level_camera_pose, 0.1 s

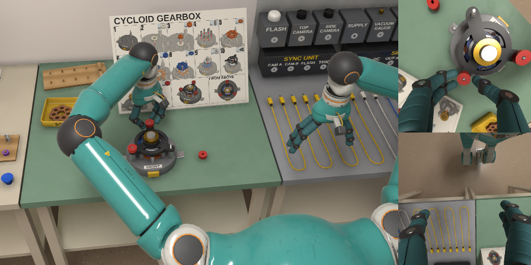R 333 875 817, 0 100 0, -99 0 -13, 126, tips 0 -75 146, 12 74 147, -12 74 147. L -108 990 993, 2 100 2, -74 3 -68, 26, tips 0 22 146, 12 -21 147, -12 -21 147. Base. Camera 1081, 3 72 69, 100 -4 0
R583719454500600500401500487126t500500500i500500500m500500500 L473747498502600502426503432026t500500500i500500500m500500500 B500500500

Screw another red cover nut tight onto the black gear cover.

L473747498502600502426503433025t500498500i500502500m500502500
